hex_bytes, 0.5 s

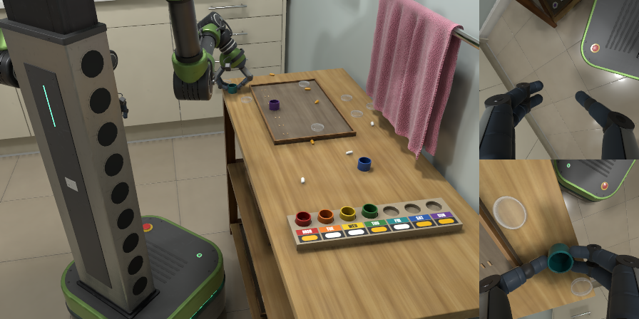R -43 711 1519, -3 100 0, -99 -3 11, 26, tips 0 -22 129, 12 22 131, -12 21 130. L -460 795 1458, 15 94 30, -43 34 -84, 49, tips 0 34 146, 12 -33 147, -12 -33 147. Base. Camera 1482, -1 55 83, 100 3 0

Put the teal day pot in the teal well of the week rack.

80A804789800800800EA480080F7F98007F47FB8007F27F78008008008008008009B9800800800800800800800800800800800800
